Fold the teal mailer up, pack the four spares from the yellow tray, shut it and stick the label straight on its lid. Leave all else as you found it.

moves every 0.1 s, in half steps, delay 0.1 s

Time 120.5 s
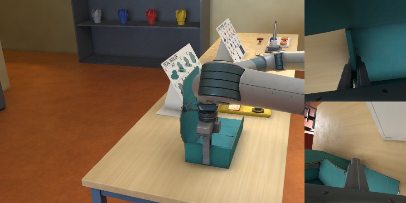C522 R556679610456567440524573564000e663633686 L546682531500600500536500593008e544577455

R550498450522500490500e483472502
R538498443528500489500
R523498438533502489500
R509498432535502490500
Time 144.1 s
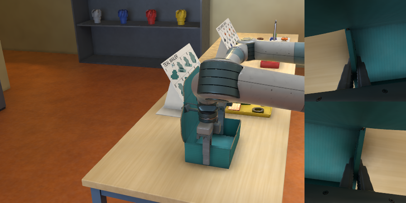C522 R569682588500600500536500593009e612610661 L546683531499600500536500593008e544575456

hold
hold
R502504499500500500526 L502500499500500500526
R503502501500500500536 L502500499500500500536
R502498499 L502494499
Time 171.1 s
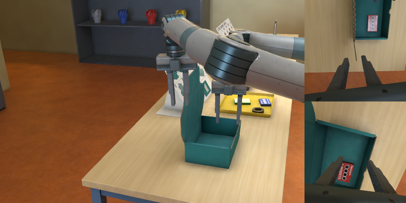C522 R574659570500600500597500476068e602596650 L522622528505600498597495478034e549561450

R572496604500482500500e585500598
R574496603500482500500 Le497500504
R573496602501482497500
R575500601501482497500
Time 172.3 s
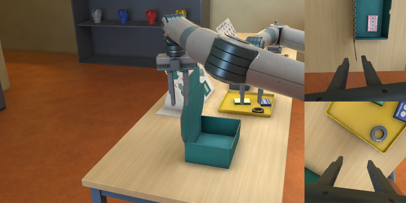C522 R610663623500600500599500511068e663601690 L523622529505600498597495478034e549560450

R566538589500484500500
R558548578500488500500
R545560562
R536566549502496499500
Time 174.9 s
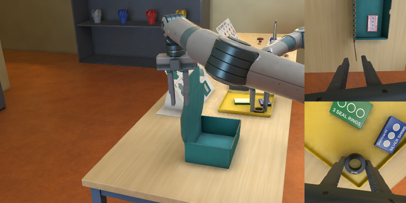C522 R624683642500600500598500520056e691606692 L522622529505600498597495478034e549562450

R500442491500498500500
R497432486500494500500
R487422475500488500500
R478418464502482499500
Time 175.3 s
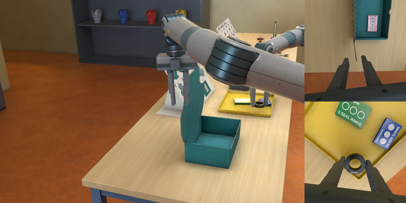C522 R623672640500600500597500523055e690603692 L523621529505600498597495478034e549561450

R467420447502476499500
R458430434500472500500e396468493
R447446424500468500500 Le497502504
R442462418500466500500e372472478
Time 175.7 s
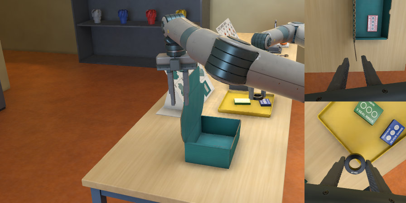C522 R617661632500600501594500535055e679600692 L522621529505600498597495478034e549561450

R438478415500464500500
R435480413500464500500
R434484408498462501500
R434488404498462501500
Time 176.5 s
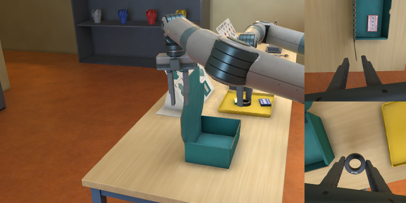C522 R593656599501600501567499574055e629594674 L522622528505600498597495478034e549562450

R437498409498466501500
R437500409499468503500e412500425
R438502406499468503500
R438504406499470503500
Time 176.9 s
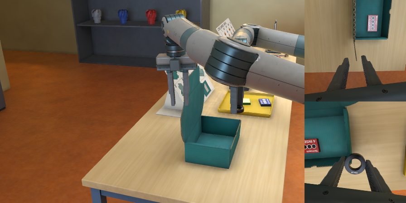C522 R582656583501600500552499586055e612594661 L522622528505600498597495478034e549562450

R444512414498472501500
R453528425500476500500
R467550447501482502500
R478570468499488503500
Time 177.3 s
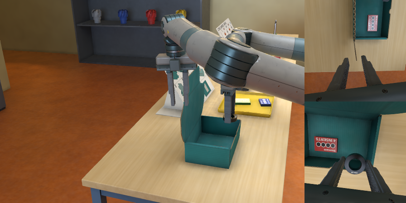C522 R573659570501600500539499592055e603595651 L522622528505600498597495478034e550562450

R491584487
R497590499498498501500e500556500
R500584504
R502572504
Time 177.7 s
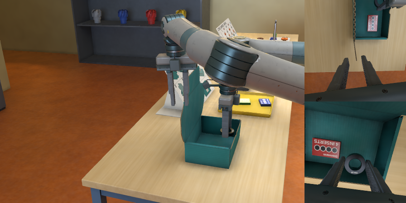C522 R571676568500600500535500594055e600606647 L522621528505600498597495478034e549561450

R504554503
R504534503
R504516503
R503504501
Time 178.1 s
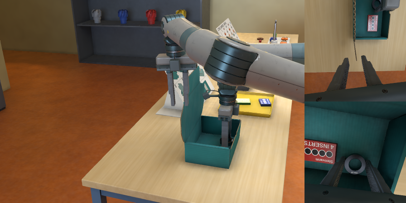C522 R571684568500600500535500594055e600611647 L522622528505600498597495478034e549561450

hold
hold
R502498499500500500514
R503498501500500500510
hold
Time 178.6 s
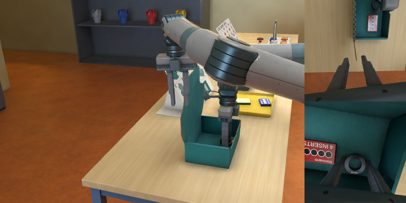C522 R571684568500600500535500594069e600611647 L522622528505600498597495478034e549561450

hold
hold
hold
R502480499
R501458497
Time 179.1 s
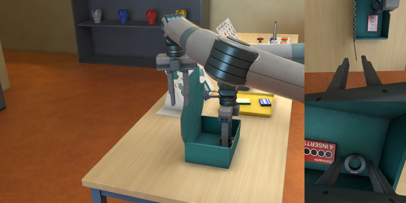C522 R571683568500600500535500594065e600611647 L522622528505600498597495478034e549561450

R500424496
R502402495
R505396502
R511404512500500500504
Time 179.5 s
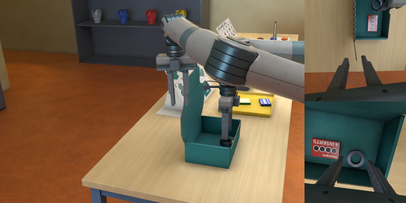C522 R571669567500600500535500594065e600602647 L522622528505600498597495478034e549561450

R516424534500498500500
R523442556500496500500
R531464579500494500500
R538482595500494500500
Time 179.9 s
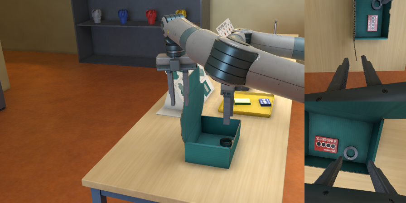C522 R574658575500600500534500594069e606596654 L522622528505600498597495478034e549561450

R544494606500494500500e581500583
R547500609501494497503
R550500609501494497500
R551500611502492499504
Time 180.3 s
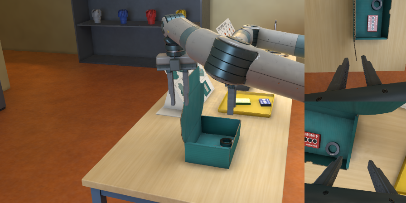C522 R582657594500600500530500595072e621596669 L522622528505600498597495478034e549561450

R548500610500492500500
R546500611500492500500
R546502610502494499500
R546504610502494499500
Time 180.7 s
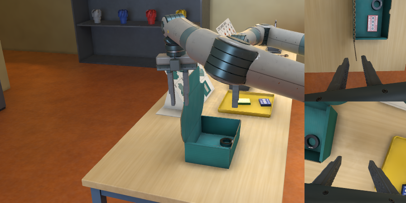C522 R589658611500600499526501597075e635597679 L522622528505600498597495478034e549561450

R545510608502494499500e611508545
R545514608502494499505
R545516608502494499500
R546516607500494500497
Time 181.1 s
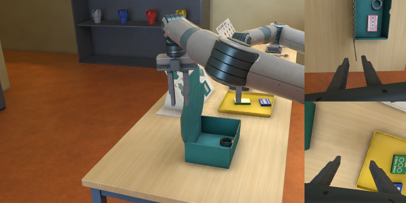C522 R597660633500600500522500598080e660600689 L522622528505600498597495478034e549562450

R549522608500494500500
R551524607502494499500e607510517
R548526606503494501500
R545530601503494501500
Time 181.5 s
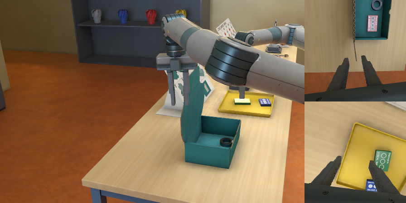C522 R605664651500600499518501598077e680602692 L523621529505600498597495478034e549561450

R541540594
R536550583502496499500
R527558567
R520562550
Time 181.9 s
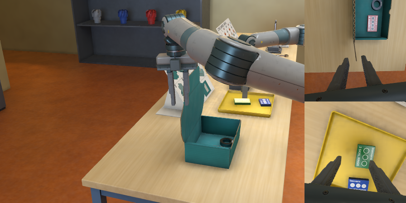C522 R612673667500600500515500599077e693604692 L523621529505600498597495478034e549562450

R514558534
R509552520
R505538509
R503526501
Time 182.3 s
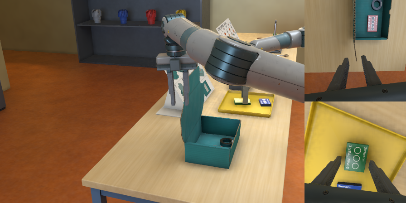C522 R613682672501600500515500599077e695607692 L523622529505600498597495478034e549562450

hold
hold
hold
hold
R501500497500500500492
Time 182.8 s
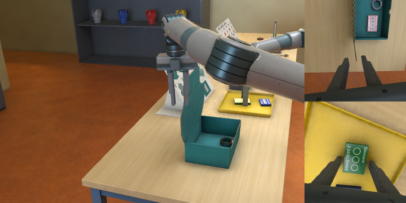C522 R614684672500600500515500599076e696607692 L523621529505600498597495478034e549561450

hold
R501500497500500500492
hold
R501500497500500500492
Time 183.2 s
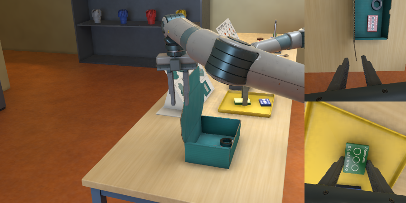C522 R613684672500600500515500599060e696607692 L523622529505600498597495478034e549562450

hold
R501500497500500500492
hold
R502500499500500500492
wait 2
R502496499
R500488500
R500474500
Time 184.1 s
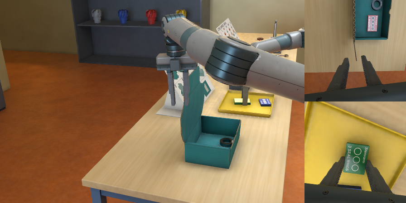C522 R613684672500600500515500599056e696607692 L522622528505600498597495478034e549562450

R499458498
R499444494
R495436487
R488426474500502500500e476480502
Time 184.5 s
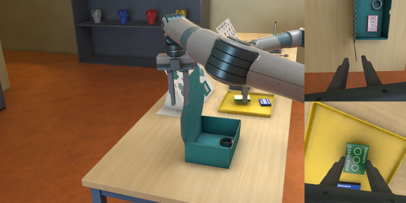C522 R613677672500600500515500599056e696605692 L523621529505600498597495478034e549561450

R481422465
R472424449500504500500
R465432435500506500500
R461446423
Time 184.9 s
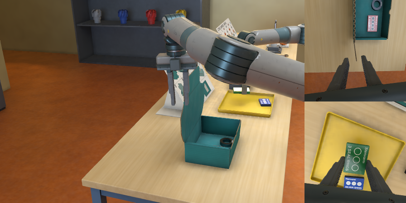C522 R609664665500600500517500599056e689602692 L523622529505600498597495478034e549561450

R457458416500506500500
R453474409499506498500
R449484405500506500500
R450490404500506500500
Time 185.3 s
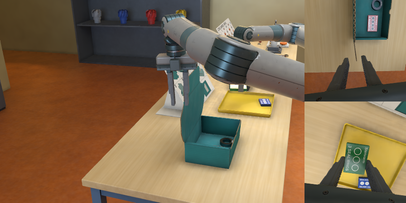C522 R602658651500600500521500598056e673601691 L523621529505600498597495478034e549561450

R449492405500506500500
R449490405
R449488405498506501500
R448490403
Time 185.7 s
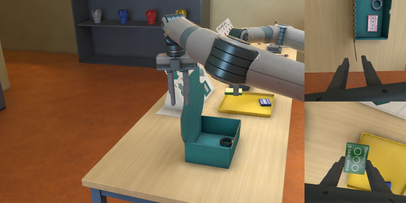C522 R592656635500600500524499597056e654601687 L522622528505600498597495478034e549561450

R445492402500506500500
R444494401500506500500e394464451
R442496402500506500500
R443496403499506503500
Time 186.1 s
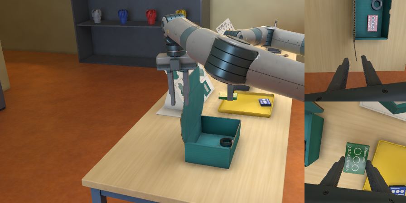C522 R582656618501600501528499596056e636597679 L522622528505600498597495478034e549561450

R446500404
R449500405499504503500e411494437
R451500406498504501500
R450500404500506500500
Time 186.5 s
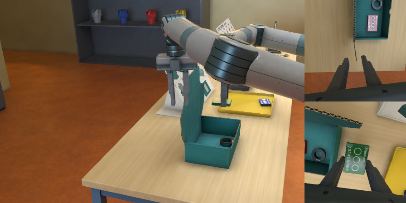C522 R573656601500600500530500595056e620595668 L522622528505600498597495478034e549561450

R448502403500506500500
R446504404
R448506408499504503500
R456516419499504503500
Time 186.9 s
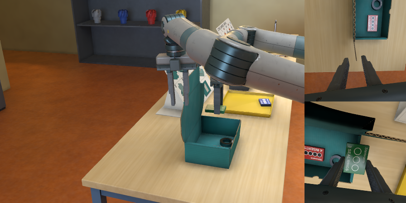C522 R563656585501600501533499594056e606595654 L522622528505600498597495478034e549561450

R463532431499504503500
R474556452
R483574468498502501500
R495586487e493550490
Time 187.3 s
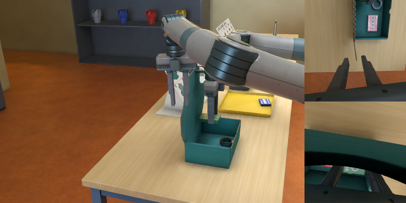C522 R557663573500600501535499594056e599601646 L522622528505600498597495478034e549561450

R502588499
R505580504
R505566504
R504550503
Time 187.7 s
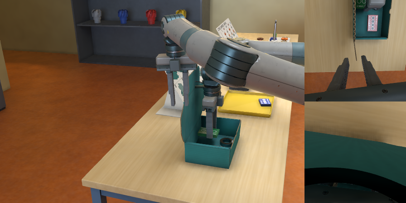C522 R556678573501600500535500593056e599609646 L522622528505600498597495478034e550562450

R503532501
R503516501
R503506501
hold
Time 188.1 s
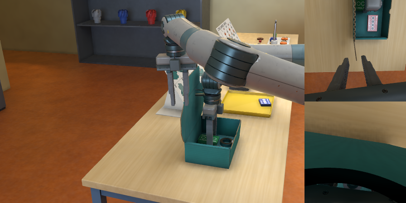C522 R557684573500600500535500594056e599611646 L522622528505600498597495478034e550562450

hold
hold
R503498501500500500514
R503498501500500500510
hold
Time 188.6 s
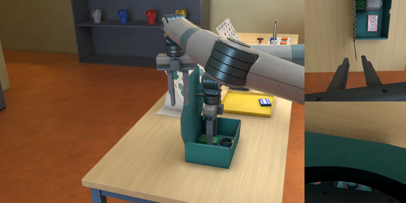C522 R557684573500600500535500594067e599611646 L522622528505600498597495478034e549562450

hold
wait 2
R500478500
R500456500
R502424499
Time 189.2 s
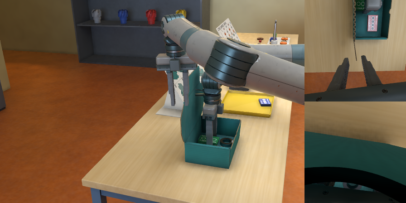C522 R556681573500600500535500593066e599610646 L522622528505600498597495478034e550562450

R506402499
R510392506
R517400516500498500503
R529422532
